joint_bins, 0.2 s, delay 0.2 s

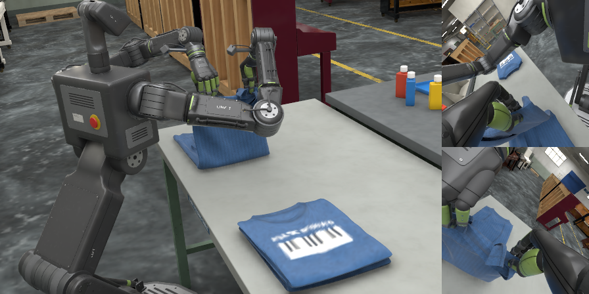R joints 64 52 -30 104 93 -95 -14, 458 -236 1053, 0 1 -100, 51 86 1, 1, tips 15 36 125, 22 52 126, 3 52 126, -13 48 122, -27 49 109. L joints 95 3 -74 93 113 -72 -28, 308 -150 1053, 0 0 -100, 48 87 0, 3, tips 15 -33 125, 20 -51 126, 4 -51 125, -13 -48 122, -28 -49 110. Torso joints 376. Base. Camera -987 -1362 1611, 69 61 -39, 63 -77 -9

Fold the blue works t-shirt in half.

120 141 134 136 133 133 131 0 128 128 128 128 128 128 128 128 128 128 128 128 128 128 128 128 121 128 125 128 128 126 0 128 128 128 128 128 128 128 128 128 128 128 128 128 128 128 129 130 128 135
